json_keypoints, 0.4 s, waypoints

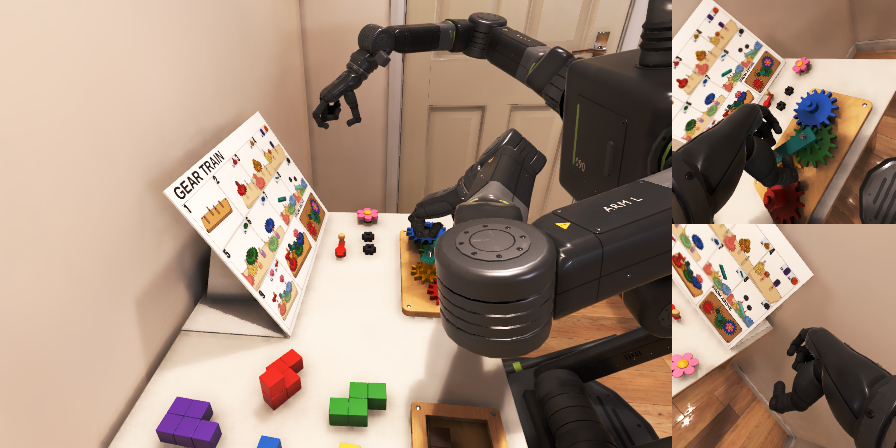R 557 -340 943, 0 1 -100, 94 33 0, 29, tips 16 17 107, 16 77 108, 6 44 74, -10 40 66, -21 39 60. L 344 -2 820, 1 -1 -100, -86 52 -1, 22, tips 17 -21 106, 17 -73 108, 6 -44 74, -10 -40 65, -22 -39 59. Base. Camera 460 637 1235, 10 -86 -50, -99 -9 -4
{"right": {"points": [557.2, -340.9, 1062.6, 534.3, -348.2, 942.5, 580.3, -332.2, 942.6], "thumb": [16.3, 16.8, 106.6], "index": [15.9, 77.4, 107.6], "middle": [6.1, 43.6, 73.9], "ring": [-9.7, 40.0, 65.6], "little": [-21.3, 38.7, 59.6]}, "left": {"points": [343.0, -1.6, 940.0, 326.4, 8.5, 819.7, 362.5, -13.3, 820.3], "thumb": [16.8, -21.0, 106.1], "index": [16.5, -72.6, 107.6], "middle": [6.3, -43.8, 74.1], "ring": [-9.7, -40.2, 65.4], "little": [-21.6, -39.0, 59.0]}, "base": [0.0, 0.0, 0.000]}

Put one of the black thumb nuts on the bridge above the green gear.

{"right": {"points": [556.8, -340.2, 1062.7, 534.6, -348.1, 942.6, 580.5, -331.9, 942.9], "thumb": [16.3, 16.7, 106.4], "index": [15.5, 78.5, 107.7], "middle": [6.1, 43.7, 74.0], "ring": [-9.8, 40.4, 64.9], "little": [-21.2, 39.1, 59.1]}, "left": {"points": [343.2, -1.0, 940.1, 322.1, 11.7, 819.8, 367.1, -15.3, 820.5], "thumb": [17.8, -11.0, 119.0], "index": [14.5, -85.6, 121.6], "middle": [6.3, -43.9, 74.5], "ring": [-9.7, -40.2, 66.0], "little": [-20.9, -39.7, 58.4]}, "base": [0.3, -0.7, 0.000]}
